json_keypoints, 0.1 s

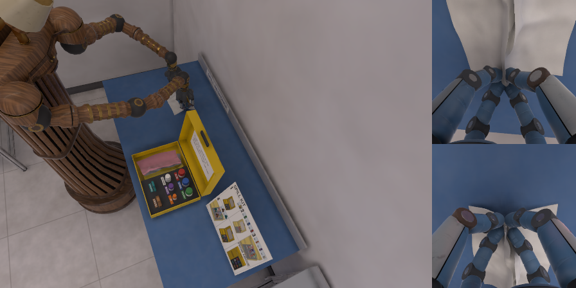R 665 336 874, 8 -1 -100, -94 34 -8, 13, tips 0 -13 177, 14 1 177, 0 20 175, -12 0 176. L 563 525 877, 8 9 -99, -34 -93 -12, 3, tips 0 13 180, 13 -2 181, 0 -10 181, -14 -2 181. Base. Camera 793 -830 2392, 6 50 -86, 99 7 11
{"right": {"points": [655.4, 338.0, 993.7, 680.2, 330.6, 875.3, 648.9, 342.2, 872.7], "thumb": [0.0, -12.8, 176.9], "index": [13.7, 1.4, 176.8], "middle": [0.3, 20.3, 175.4], "ring": [-11.6, 0.0, 176.1]}, "left": {"points": [553.5, 513.5, 996.0, 559.3, 513.9, 875.5, 567.1, 535.4, 878.2], "thumb": [0.0, 12.9, 180.4], "index": [13.3, -2.1, 181.1], "middle": [0.0, -9.7, 180.8], "ring": [-14.0, -1.5, 180.5]}, "base": [0.0, 0.0, 0.000]}

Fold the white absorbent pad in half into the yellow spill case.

{"right": {"points": [654.4, 336.9, 1002.0, 672.4, 331.7, 883.1, 653.7, 338.6, 881.6], "thumb": [0.0, -10.3, 175.6], "index": [8.4, -0.2, 174.2], "middle": [0.2, 18.7, 174.6], "ring": [-8.2, -0.2, 174.3]}, "left": {"points": [552.6, 513.2, 1004.0, 557.8, 514.7, 883.7, 564.6, 533.4, 885.9], "thumb": [0.0, 3.3, 175.5], "index": [-1.5, -0.3, 173.3], "middle": [-0.4, 4.5, 172.4], "ring": [-0.1, 0.0, 172.9]}}
